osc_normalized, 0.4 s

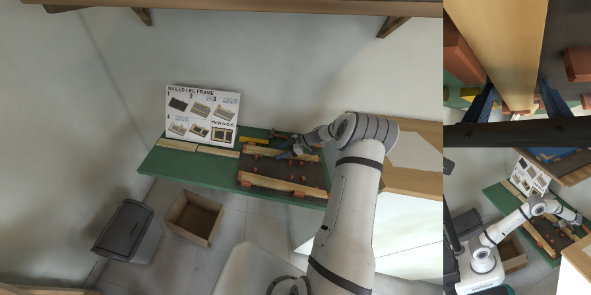R 648 203 848, -22 67 -71, -95 -31 0, 59. Base. Head 29 47. Camera -6 189 1508, 60 33 -73, 49 -87 0

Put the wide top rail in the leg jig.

[-0.004, -0.002, 0.104, 0.000, 0.000, 0.000, -0.08, 0.000, 0.000, 0.000, 0.000, 0.000]
